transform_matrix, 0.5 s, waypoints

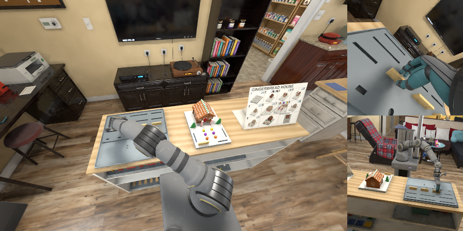R 536 391 889, 4 1 -100, 100 1 4, 18, tips 12 24 105, 20 53 106, 5 55 106. Base. Camera 16 147 1555, 64 -11 -76, -17 -98 0
matrix: -0.009 0.999 0.038 0.536 1.000 0.009 0.005 0.391 0.005 0.038 -0.999 0.889; gripper: 0.018; thumb: 0.012 0.024 0.105; index: 0.020 0.053 0.106; middle: 0.005 0.055 0.106
base: 0.000 0.000 0.000

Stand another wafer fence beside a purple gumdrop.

matrix: -0.009 0.999 0.038 0.536 1.000 0.009 0.004 0.391 0.004 0.039 -0.999 0.880; gripper: 0.000; thumb: 0.013 0.034 0.105; index: 0.020 0.041 0.106; middle: 0.005 0.044 0.106
